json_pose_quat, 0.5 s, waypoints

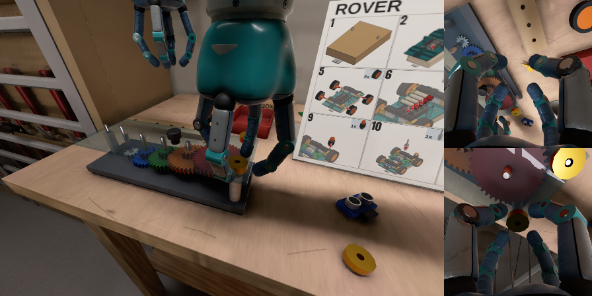R 299 87 86, -1 0 -100, -5 -100 0, 35, tips 0 -24 123, 24 0 123, 0 24 123, -24 0 123. L 426 284 173, 0 0 -100, 86 50 0, 36, tips 0 25 123, 24 0 123, 0 -25 123, -25 0 123. Base. Head 26 33. Camera 157 39 198, 75 37 -55, 44 -90 0
{"right": {"position": [0.299, 0.087, 0.086], "rotation": [0.002, 1.000, -0.023, -0.004], "gripper": 0.035, "thumb": [0.000, -0.024, 0.123], "index": [0.024, 0.000, 0.123], "middle": [0.000, 0.024, 0.123], "ring": [-0.024, 0.000, 0.123]}, "left": {"position": [0.426, 0.284, 0.173], "rotation": [0.002, -0.498, -0.867, 0.000], "gripper": 0.036, "thumb": [0.000, 0.025, 0.123], "index": [0.024, 0.000, 0.123], "middle": [0.000, -0.025, 0.123], "ring": [-0.025, 0.000, 0.123]}, "base": [0.000, 0.000, 0.000], "head": [0.454, 0.577]}

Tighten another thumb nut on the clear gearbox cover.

{"right": {"rotation": [0.004, 1.000, 0.002, -0.003], "gripper": 0.025, "thumb": [0.000, -0.019, 0.123], "index": [0.019, 0.000, 0.123], "middle": [0.000, 0.018, 0.123], "ring": [-0.019, 0.000, 0.123]}, "left": {"index": [0.025, 0.000, 0.123], "ring": [-0.024, 0.000, 0.123]}}
